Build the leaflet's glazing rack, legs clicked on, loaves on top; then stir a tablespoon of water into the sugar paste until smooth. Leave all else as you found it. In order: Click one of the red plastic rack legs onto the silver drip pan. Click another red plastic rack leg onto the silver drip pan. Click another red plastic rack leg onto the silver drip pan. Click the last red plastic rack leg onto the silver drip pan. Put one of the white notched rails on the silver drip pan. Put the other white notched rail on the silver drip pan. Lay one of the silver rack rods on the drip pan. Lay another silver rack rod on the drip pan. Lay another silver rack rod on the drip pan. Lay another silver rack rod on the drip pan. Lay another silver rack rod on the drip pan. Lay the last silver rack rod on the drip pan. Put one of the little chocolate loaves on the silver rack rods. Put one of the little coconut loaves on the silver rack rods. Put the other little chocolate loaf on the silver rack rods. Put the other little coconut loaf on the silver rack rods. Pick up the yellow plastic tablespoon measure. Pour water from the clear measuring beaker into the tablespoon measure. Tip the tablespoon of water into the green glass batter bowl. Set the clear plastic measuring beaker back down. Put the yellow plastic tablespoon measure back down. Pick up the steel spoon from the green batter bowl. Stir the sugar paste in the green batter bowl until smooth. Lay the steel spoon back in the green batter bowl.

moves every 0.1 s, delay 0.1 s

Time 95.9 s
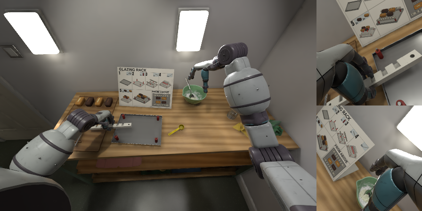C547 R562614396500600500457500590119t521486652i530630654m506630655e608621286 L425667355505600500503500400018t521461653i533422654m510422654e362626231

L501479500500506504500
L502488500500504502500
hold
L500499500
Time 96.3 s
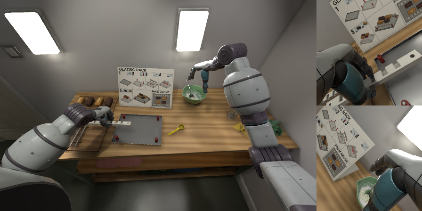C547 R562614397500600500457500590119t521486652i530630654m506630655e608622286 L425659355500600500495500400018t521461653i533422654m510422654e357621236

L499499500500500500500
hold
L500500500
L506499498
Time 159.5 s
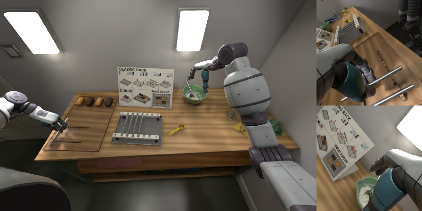C547 R562613397500600500457500590119t521486652i530630654m506630655e608621287 L349662349499600500400499501005t522455653i533429655m509429655e336575249

L547468501e494479495
L557477503500501499500t502479492i498511496m499511495e497488499
L561481505e499492504
L563486504e501498509
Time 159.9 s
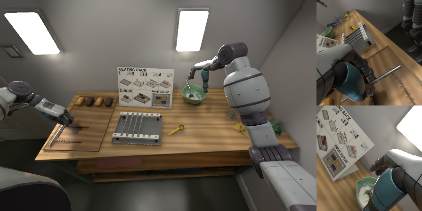C547 R562614397500600500457500590119t521486652i530630654m506630655e608621286 L370651350499600500400499502004t522454653i534430654m509430655e334568249

L564487504e503506509
L562491503e508528507
L560495505500501499500e511537510
L558498506
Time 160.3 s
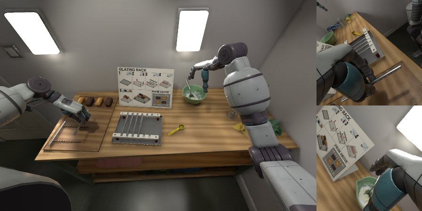C547 R562614397500600500457500590119t521486652i530630654m506630655e608621287 L393648352499600500400499502004t522454653i534430654m510430655e335572252

L558497506
L559497505
L561500503501501499500
L561502503
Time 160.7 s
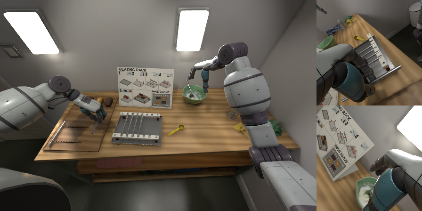C547 R562613396500600500457500590119t521486652i530630654m506630655e608621286 L417647353499600499400499503004t522454653i534430654m510430655e341586258

L561503503
L561505503
L561508504500501499500
L563510505
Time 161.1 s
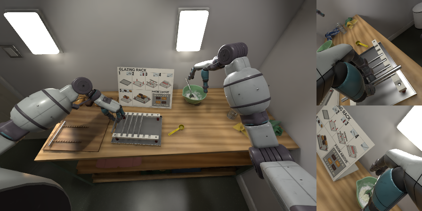C547 R562613396500600500457500590119t521486652i530630654m506630655e608621286 L446649355499600500400499504004t522454653i534430654m510430655e355604271

L564513505
L564514505
L562514505
L550513503
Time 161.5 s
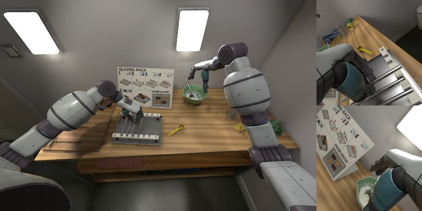C547 R562613396500600500457500590119t521486652i530630654m506630655e608621286 L472654357500600499400500505004t522454653i534430654m510430655e371617283

L536512500501501499500
L518509499
L506508499
hold
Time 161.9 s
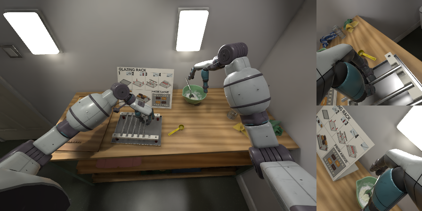C547 R562614396500600500457500590119t521486652i530630654m506630655e608621286 L482658357500600500400500506004t522454653i534430654m510430655e378622286

L499502499
hold
hold
L500504501503500500500
